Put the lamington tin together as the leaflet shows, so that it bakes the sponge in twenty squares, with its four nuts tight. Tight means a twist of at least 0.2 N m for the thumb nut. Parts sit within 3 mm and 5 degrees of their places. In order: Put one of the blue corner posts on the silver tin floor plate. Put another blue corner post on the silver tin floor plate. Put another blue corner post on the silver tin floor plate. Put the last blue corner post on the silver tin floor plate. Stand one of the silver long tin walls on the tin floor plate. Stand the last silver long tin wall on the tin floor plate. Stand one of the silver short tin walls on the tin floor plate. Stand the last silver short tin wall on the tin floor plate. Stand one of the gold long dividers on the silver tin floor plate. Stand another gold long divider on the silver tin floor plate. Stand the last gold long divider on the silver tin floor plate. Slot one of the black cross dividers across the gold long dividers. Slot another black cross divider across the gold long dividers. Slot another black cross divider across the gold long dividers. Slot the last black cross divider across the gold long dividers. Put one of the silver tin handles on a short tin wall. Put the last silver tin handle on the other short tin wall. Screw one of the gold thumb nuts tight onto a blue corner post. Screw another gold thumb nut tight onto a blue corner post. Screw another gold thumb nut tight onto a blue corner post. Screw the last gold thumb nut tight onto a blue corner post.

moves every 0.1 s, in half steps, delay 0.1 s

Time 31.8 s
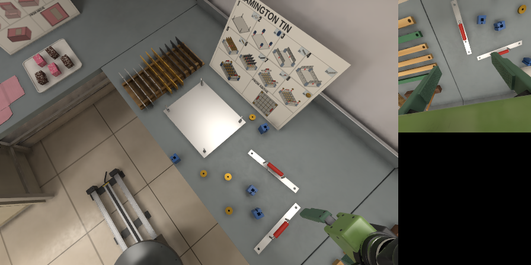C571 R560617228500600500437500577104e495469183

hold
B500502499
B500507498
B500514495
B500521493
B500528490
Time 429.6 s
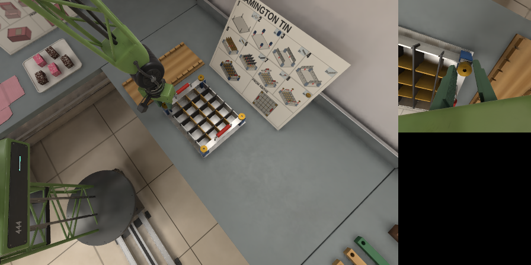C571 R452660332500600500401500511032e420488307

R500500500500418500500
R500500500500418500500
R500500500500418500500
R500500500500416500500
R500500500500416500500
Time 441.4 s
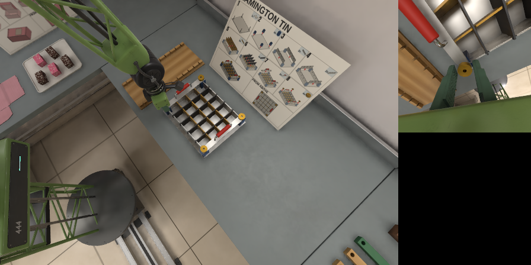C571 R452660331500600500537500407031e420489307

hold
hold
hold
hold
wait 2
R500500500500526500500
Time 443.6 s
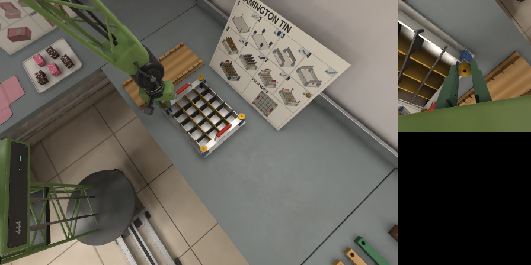C571 R452660332500600500401500511023e420489308

R500498500500582500500
R500498500500582500500
R500498500500580500500
R500498500500580500500
R500498500500582500500
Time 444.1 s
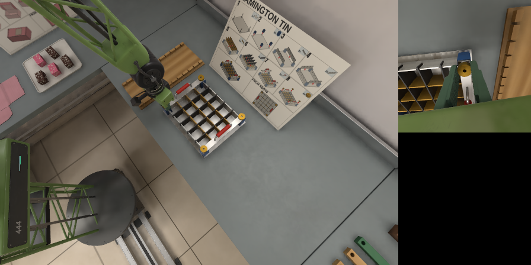C571 R452660332500600500430500571023e420489308

R500498500500582500500
R500498500500582500500
R500498500500580500500
R500498500500580500500
R500498500500582500500
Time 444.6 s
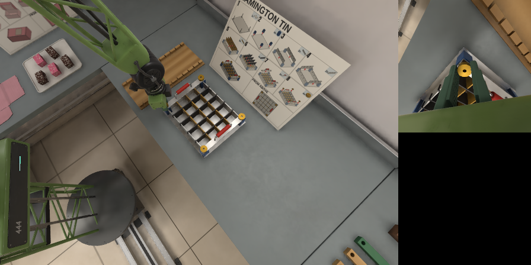C571 R452660332500600500497500600023e420489308

R500498500500582500500
R500498500500584500500
R500498500500584500500
R500498500500584500500
R500498500500584500500
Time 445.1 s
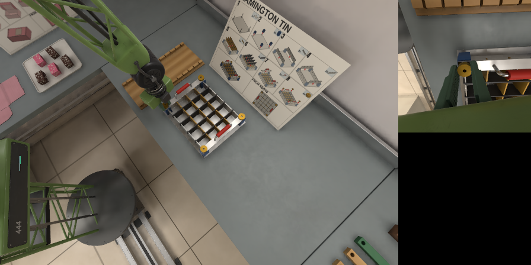C571 R452660331500600500568500574023e420489308

R500498500500584500500
R500498500500584500500
R500498500500586500500
R499498498500586500500
R499498498500584500500
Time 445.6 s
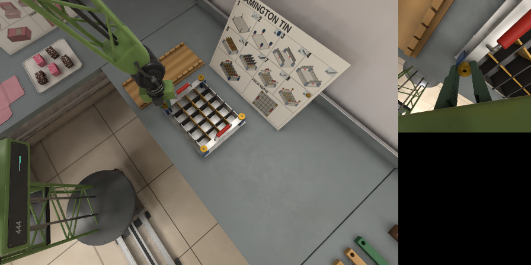C571 R452660331500600500600500496023e420489307

R499498498500580500500
R499498498500572500500
R499498498500554500500
R499498498500528500500
hold
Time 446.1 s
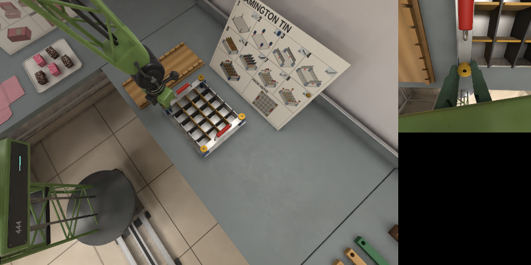C571 R452660331500600500579500439023e420489307

hold
R499498498500500500515
R499498498500500500508
hold
hold
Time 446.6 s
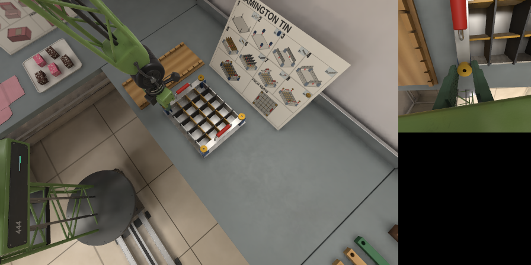C571 R452660331500600500578500437031e420489307

R500500500500498500500
R500500500500486500500
R500502500500470500500
R500502500500448500500
R500500500500428500500
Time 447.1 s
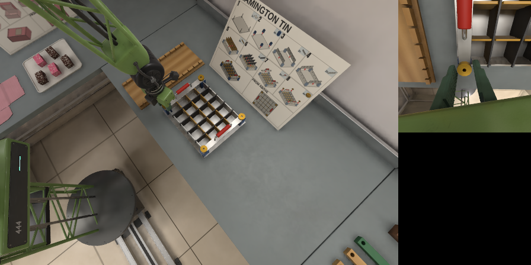C571 R452660331500600500584500446031e420489307

R500500500500418500500
R500500500500416500500
R500500500500416500500
R500498500500416500500
R500500500500418500500
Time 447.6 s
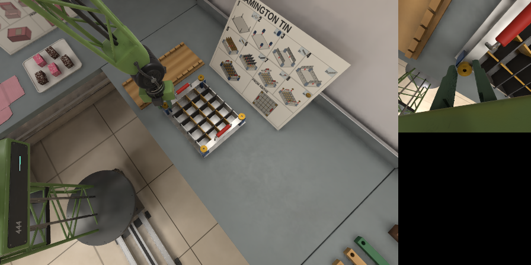C571 R452660331500600500599500516031e420489307

R500500500500418500500
R500500500500418500500
R500500500500418500500
R500500500500418500500
R500500500500420500500
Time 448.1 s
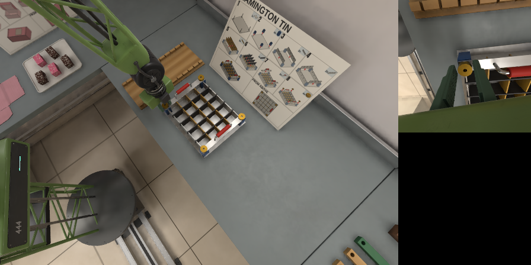C571 R452660331500600500554500584031e420489308

R500500500500420500500
R500500500500418500500
R501500502500418500500
R501500502500418500500
R500500500500418500500
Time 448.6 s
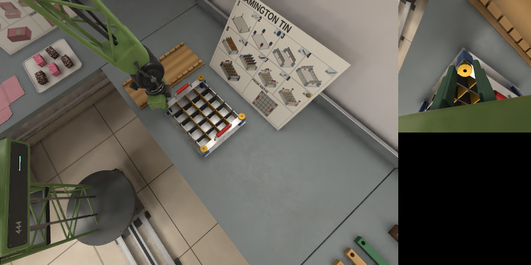C571 R452660332500600500481500598031e420489308

R500500500500418500500
R500500500500420500500
R500500500500420500500
R499500498500418500500
R499500498500418500500
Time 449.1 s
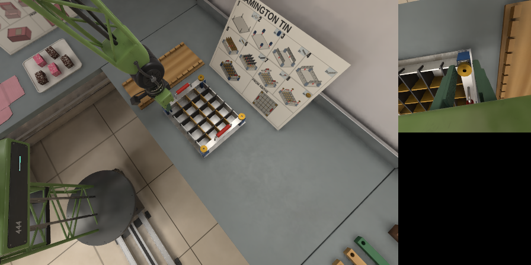C571 R452660332500600500424500565031e420489308

R500500500500418500500
R500500500500418500500
R500500500500420500500
R500500500500420500500
R500500500500418500500
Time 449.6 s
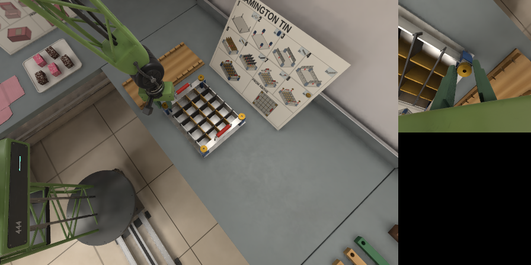C571 R452660331500600500401500487031e420489307

R500500500500418500500
R500500500500418500500
R500500500500418500500
R500500500500418500500
R500500500500418500500
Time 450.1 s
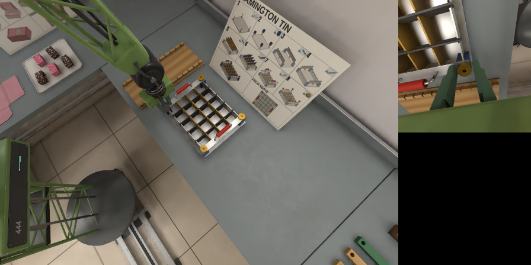C571 R452660331500600500438500422031e420489307

R500500500500420500500
R500500500500422500500
R500500500500428500500
R500500500500442500500
R500500500500470500500
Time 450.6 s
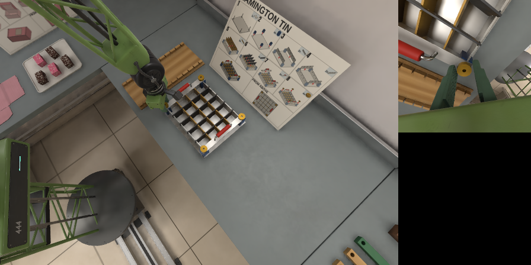C571 R452660331500600500498500400031e420489307

hold
R501500502500500500500
hold
R500500500
hold
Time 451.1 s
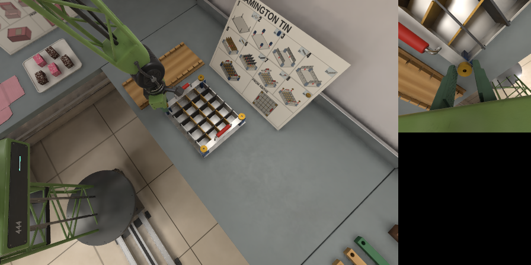C571 R452660331500600500511500401031e420489308

hold
R500500500500500500483
hold
hold
hold
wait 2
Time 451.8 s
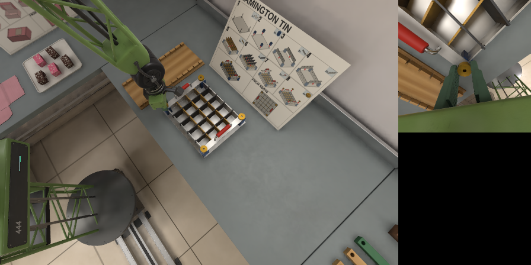C571 R452660331500600500511500401023e420489308

hold
hold
R500500500500524500500
R500500500500552500500
R500500500500570500500
R500500500500578500500
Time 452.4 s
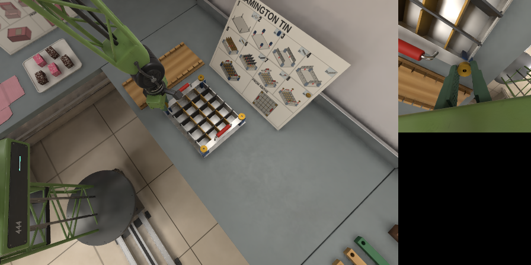C571 R452660331499600500479500402023e420489308

R500500500500582500500
R500500500500584500500
R500500500500584500500
R500500500500582500500
R500500500500580500500
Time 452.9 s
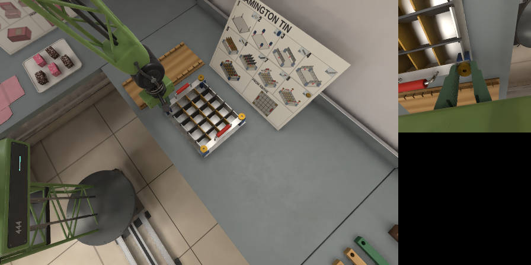C571 R452660332500600500421500438023e420489308

R500500500500580500500
R500500500500580500500
R500500500500580500500
R500498500500580500500
R500498500500580500500
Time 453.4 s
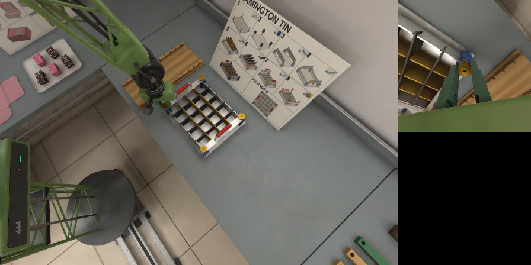C571 R452660332500600501401500515023e420489308

R500498500500580500500
R500498500500580500500
R500498500500580500500
R500498500500582500500
R500498500500584500500
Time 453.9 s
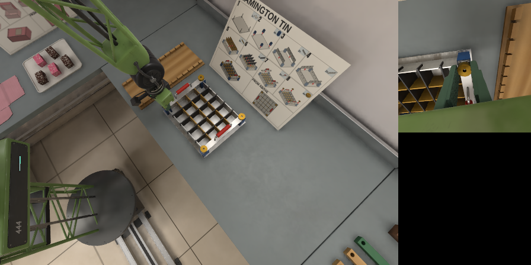C571 R452660332500600500438500578023e420489308

R500498500500584500500
R500498500500582500500
R500498500500582500500
R500498500500584500500
R500498500500584500500
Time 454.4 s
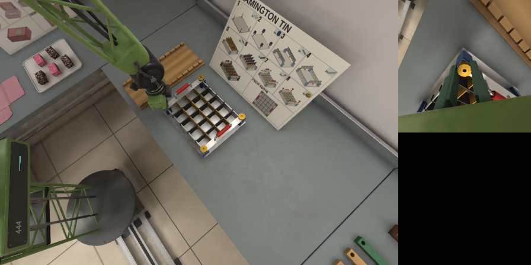C571 R452661331500600500502500600023e420489308

R500498500500584500500
R500498500500584500500
R500498500500584500500
R500498500500584500500
R500498500500582500500
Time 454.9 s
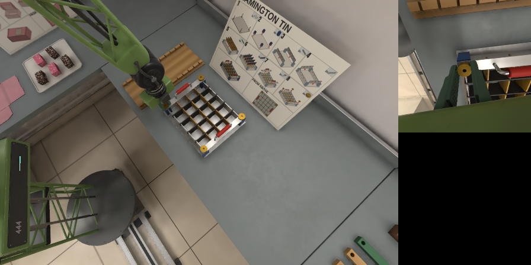C571 R452661331500600500572500569023e420489308

R500498500500582500500
R500498500500584500500
R500498500500584500500
R500498500500584500500
R500498500500584500500
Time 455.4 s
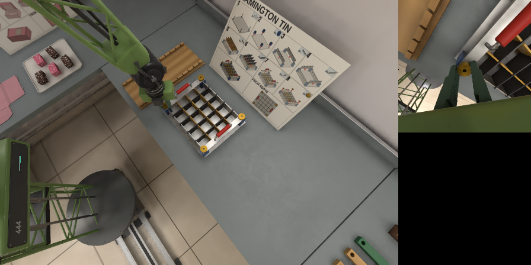C571 R452661331500600500600500499023e420489308

R500498500500582500500
R500498500500572500500
R500498500500558500500
R500498500500534500500
hold
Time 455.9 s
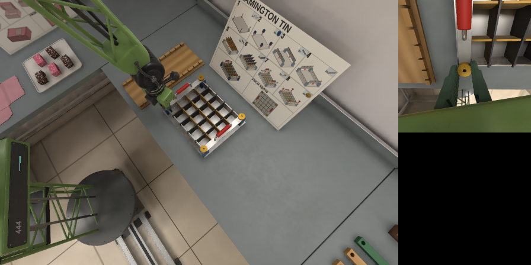C571 R452661331500600500579500438023e420489308

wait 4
R500496500
hold
hold
R500496500500500500515
R500496500500500500508
hold
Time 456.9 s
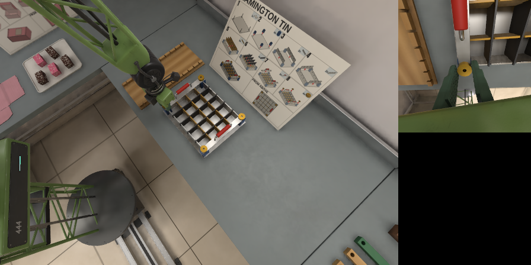C571 R452660331500600500578500438035e420488308

R500500500
R500500500500496500500
R500500500500484500500
R500502500500466500500
R500502500500442500500
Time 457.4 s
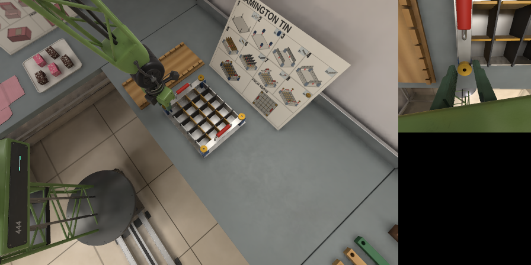C571 R452660331500600500586500448031e420489308

R500500500500424500500
R500500500500416500500
R500500500500414500500
R500500500500416500500
R500500500500416500500
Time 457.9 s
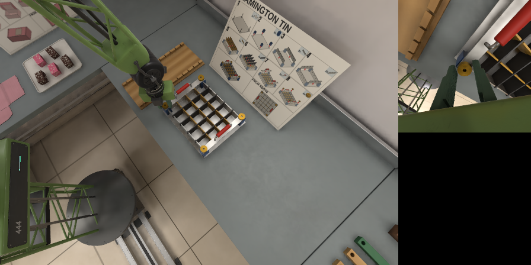C571 R452660331500600500598500521031e420489308

R499500498500418500500
R499500498500418500500
R500498500500418500500
R500500500500418500500
R500500500500418500500
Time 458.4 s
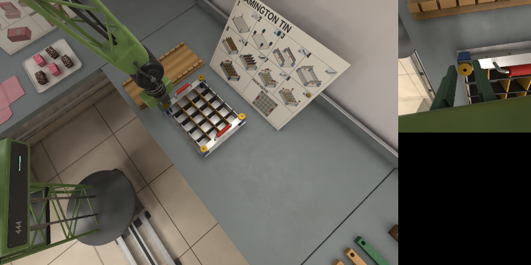C571 R452660331501600500562500578031e420488308

R500500500498418501500
R500500500498420501500
R500500500500420500500
R502500499500418500500
R500500500500418500500
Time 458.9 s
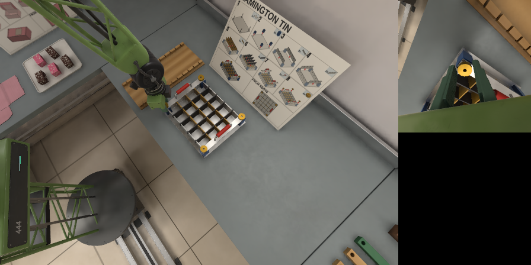C571 R452660331501600500484500599031e420488308

R501500502500418500500
R500500500500418500500
R500500500500418500500
R500500500500418500500
R500500500500418500500
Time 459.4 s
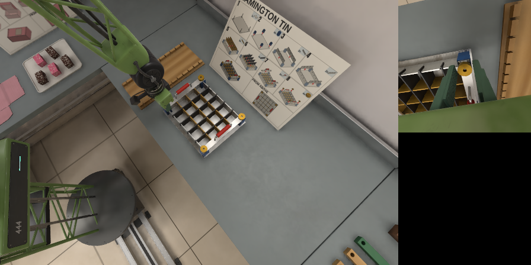C571 R452660332500600500420500560031e420488308

R500500500500418500500
R500500500500420500500
R500500500500428500500
R500500500500438500500
R500500500500460500500
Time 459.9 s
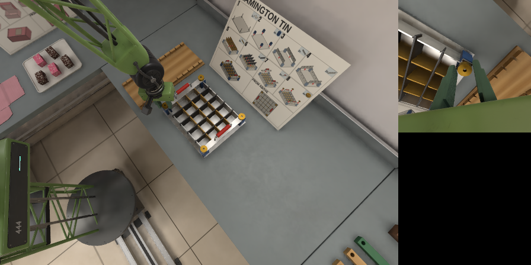C571 R452660331500600501400500495031e420488307

hold
hold
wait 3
R498502501
hold
hold
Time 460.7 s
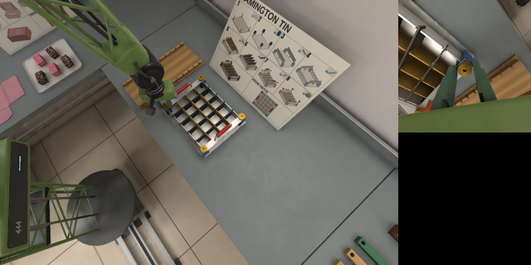C571 R452660332500600501401500489031e420489307

hold
R500500500500500500483
hold
hold
hold
hold
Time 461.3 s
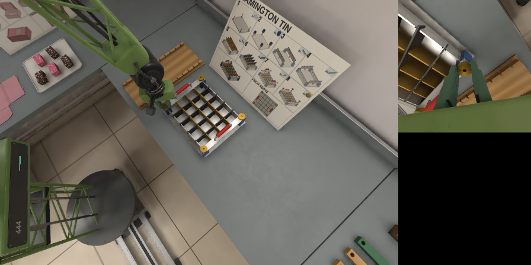C571 R452661332500600501401500489024e420489308

hold
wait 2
R499500498500524500500
R500500500500552500500
R500500500500570500500
R500500500500578500500
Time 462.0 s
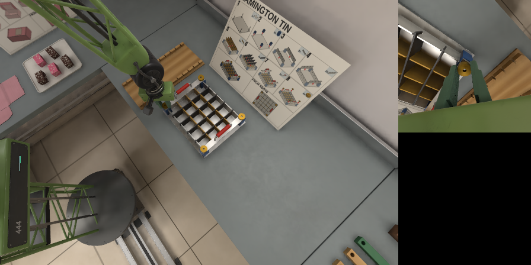C571 R452661332500600501401500513023e420489308

R499500498500582500500
R499500498500584500500
R499500498500584500500
R499500498500584500500
R499500498500584500500
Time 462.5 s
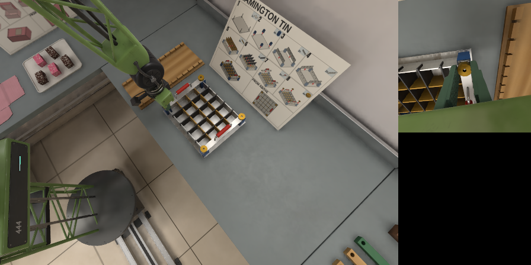C571 R452661332501600500432500573023e420489308

R499498498500582500500
R499498498500582500500
R499498498500584500500
R500498500500584500500
R500498500500578500500
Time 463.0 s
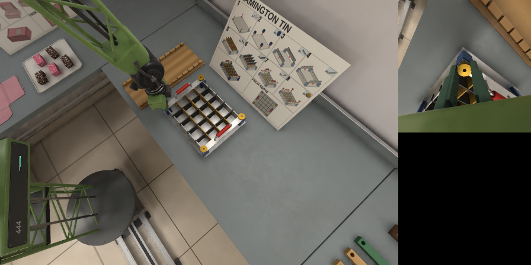C571 R452661331501600500503500600023e420489308

R500498500500570500500
R500498500500550500500
R500498500500524500500
hold
hold
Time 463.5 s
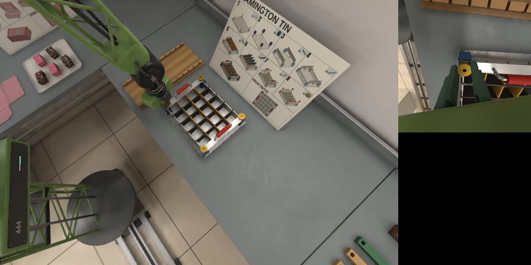C571 R452661331500600499552500585023e420489308

hold
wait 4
R500496500500524500500
R500496500500546500500
R500496500500536500500
hold
